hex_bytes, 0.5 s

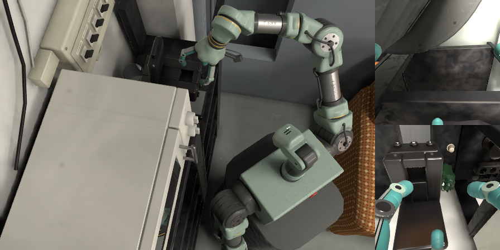R -37 1014 561, -39 92 -6, -60 -30 -74, 79, tips 0 -44 155, 42 25 145, -42 24 145. L 28 2016 120, -8 99 9, 25 11 -96, 142, tips 0 82 147, 71 -41 147, -71 -41 147. Camera 2484, -7 94 34, 100 7 0

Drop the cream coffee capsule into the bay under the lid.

8008008008008008000008007607C886082D7EA7A382C7EA800800800800800800000800800800800800800800800800
